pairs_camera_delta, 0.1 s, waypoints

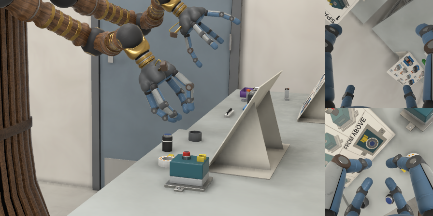R 58 11 1679, 57 82 3, -74 49 47, 50, tips 0 -35 179, 35 0 179, 0 35 179, -35 0 179. L 213 -253 2101, 75 67 -1, -63 72 29, 195, tips 0 110 179, 110 0 179, 0 -110 179, -110 0 179. Camera 1341, 2 -98 -19

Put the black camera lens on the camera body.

R: position x=-19 y=+0 z=+66 rotation rx=+1.1 ry=-16.0 rz=+19.3 grip=+1 thumb thumb_x=+0 thumb_y=+0 thumb_z=+0 index index_x=+0 index_y=+0 index_z=+0 ring ring_x=+0 ring_y=+0 ring_z=+0 | L: position x=+1 y=+1 z=+0 rotation rx=-0.4 ry=+0.5 rz=+0.1 thumb thumb_x=+0 thumb_y=+0 thumb_z=+0 index index_x=+0 index_y=+0 index_z=+0 middle middle_x=+0 middle_y=+0 middle_z=+0 ring ring_x=+0 ring_y=+0 ring_z=+0
